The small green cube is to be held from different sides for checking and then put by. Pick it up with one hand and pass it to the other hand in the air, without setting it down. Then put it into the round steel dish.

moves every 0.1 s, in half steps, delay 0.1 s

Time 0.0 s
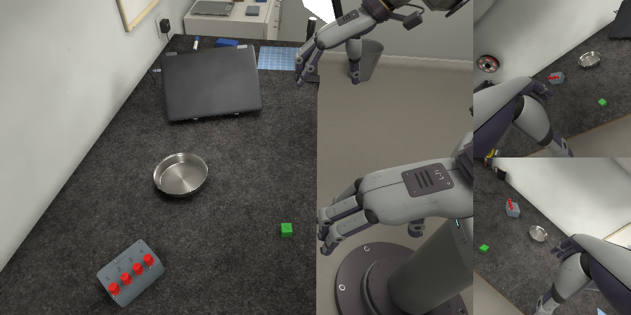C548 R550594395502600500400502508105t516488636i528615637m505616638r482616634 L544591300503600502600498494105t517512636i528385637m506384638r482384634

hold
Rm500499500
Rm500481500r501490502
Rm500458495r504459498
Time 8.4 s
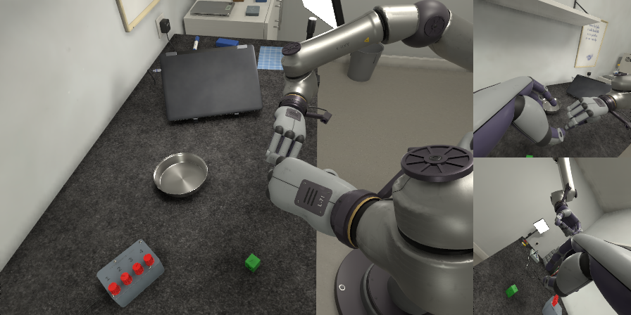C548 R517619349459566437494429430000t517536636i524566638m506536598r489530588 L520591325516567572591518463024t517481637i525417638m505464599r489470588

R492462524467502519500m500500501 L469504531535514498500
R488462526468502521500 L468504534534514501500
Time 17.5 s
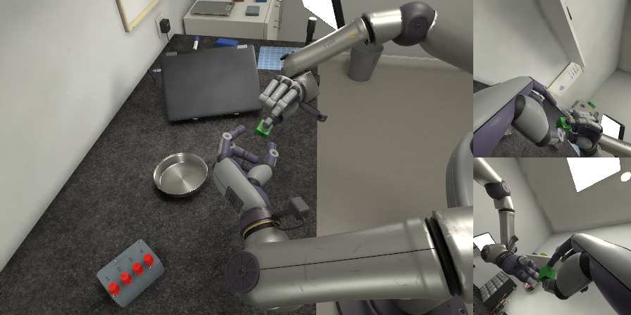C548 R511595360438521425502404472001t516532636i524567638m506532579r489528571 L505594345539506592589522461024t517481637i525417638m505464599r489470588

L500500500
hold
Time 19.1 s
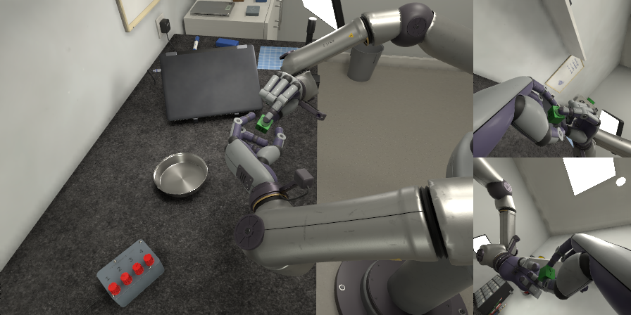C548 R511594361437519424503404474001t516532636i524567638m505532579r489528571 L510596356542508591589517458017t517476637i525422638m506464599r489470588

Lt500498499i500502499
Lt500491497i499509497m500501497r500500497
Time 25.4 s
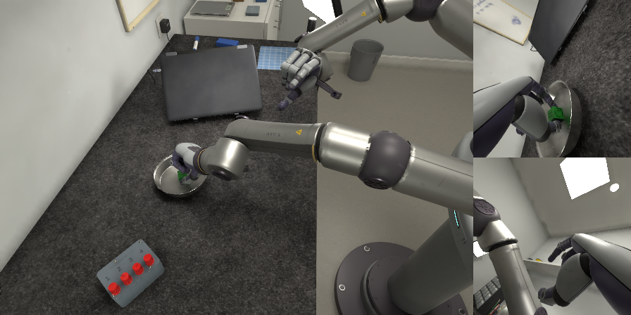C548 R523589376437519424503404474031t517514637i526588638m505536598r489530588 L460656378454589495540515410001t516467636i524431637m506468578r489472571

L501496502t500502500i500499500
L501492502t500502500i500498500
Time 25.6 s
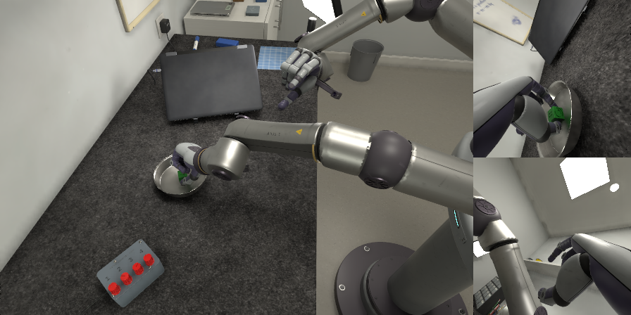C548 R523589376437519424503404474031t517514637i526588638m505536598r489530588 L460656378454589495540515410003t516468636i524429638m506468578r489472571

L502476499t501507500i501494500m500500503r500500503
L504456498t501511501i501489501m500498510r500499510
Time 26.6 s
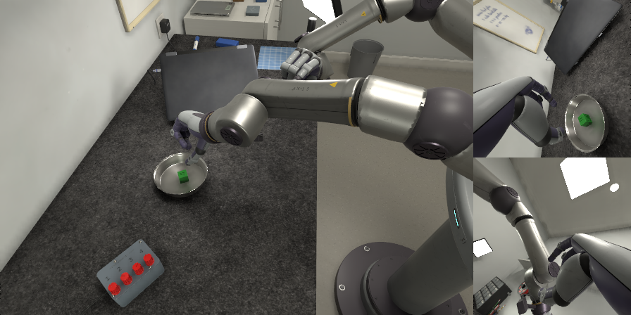C548 R523589376437519424503404474031t517514637i526588638m506536598r489530588 L468625374454589495540515410022t517480637i525419638m506464598r489469588

hold
hold
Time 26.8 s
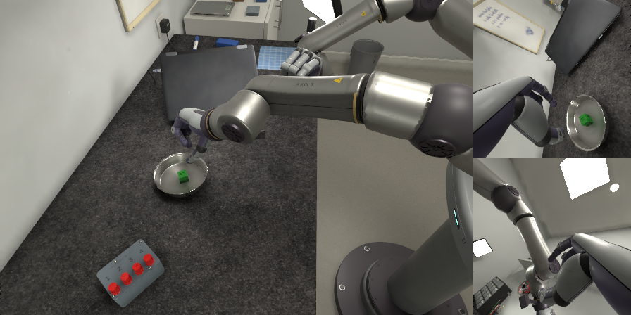C548 R523589376437519424503404474031t517514637i526588638m506536598r489530588 L468625374455589494540515410022t517480637i525419638m506464598r489469588

hold
hold
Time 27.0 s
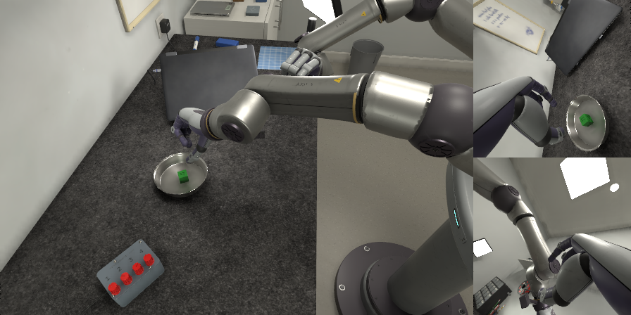C548 R523589376437519424503404474031t517514637i526588638m505536598r489530588 L468625374455589494540515410022t517480637i525419638m505464598r489469588

hold
hold
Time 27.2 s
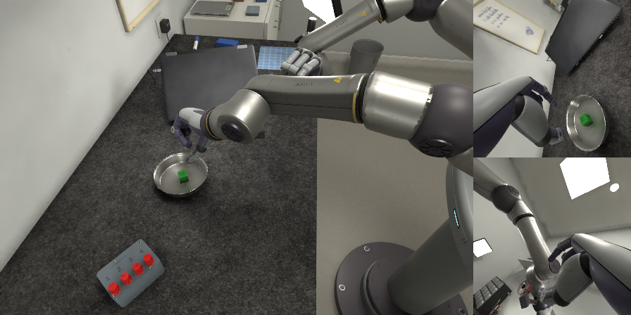C548 R523589376437519424503404474031t517514637i526588638m506536598r489530588 L468625374455589494540515410022t517480637i525419638m506464598r489469588

hold
hold
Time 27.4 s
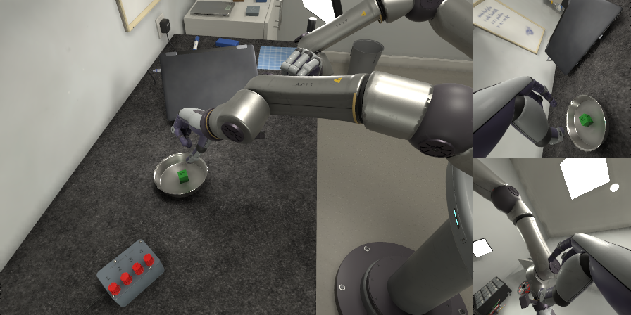C548 R523589376437519424503404474031t517514637i526588638m505536598r489530588 L468625374455589494540515410022t517480637i525419638m505464598r489469588

done
